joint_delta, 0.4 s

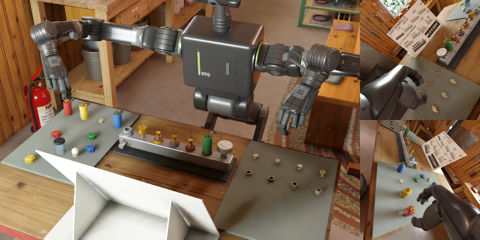R joints 132 87 -105 90 118 -82 -45, 434 -468 102, 0 0 -100, 64 77 0, 42, tips 15 18 125, 23 75 125, 6 75 126, -10 40 66, -21 39 59. L joints 151 80 -114 115 101 -75 14, 439 334 163, 0 0 -100, -93 38 0, 29, tips 15 -25 124, 23 -68 125, 6 -69 125, -10 -40 66, -22 -39 60. Torso joints 179. Base. Camera 1540 442 896, -77 -32 -56, -38 92 0

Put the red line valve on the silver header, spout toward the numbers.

R498500499504499505503501t500500500i500500500r500500500l500500500 L500500500500500500500499t500500500m500500500r500500500l500500500 B500500500
